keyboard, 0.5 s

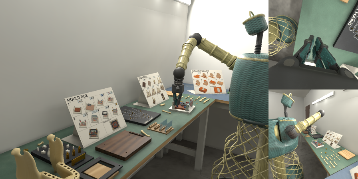R 346 484 1709, 1 100 0, -87 1 49, 8. Base. Camera 1487, 1 22 97, 100 -4 0

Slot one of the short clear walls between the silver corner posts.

> a58 s97 e1
